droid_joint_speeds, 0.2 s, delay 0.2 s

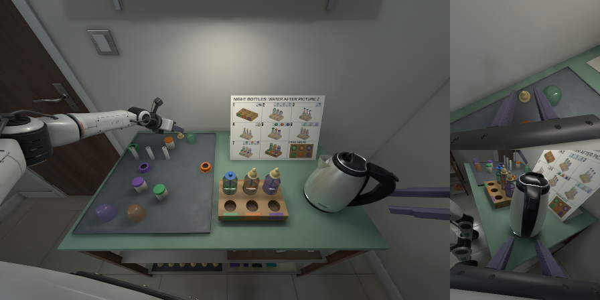R joints 80 81 -98 72 -36 69 -94, 470 -437 129, 28 67 -68, 92 -38 0, 55. L joints 83 45 -109 55 -81 23 2, 738 403 76, 70 -9 -71, -13 -99 0, 44. Torso joints 381. Base. Head 12 44. Camera 150 17 554, 70 15 -69, 21 -98 0

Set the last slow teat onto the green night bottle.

[0.00, 0.00, 0.00, 0.00, 0.00, 0.00, 0.00, 0.57, -0.31, -0.21, 0.31, -0.50, 0.37, 0.02, -0.59, 0.66, 0.000, 0.000, 0.000, 0.00, 0.00, 0.00]
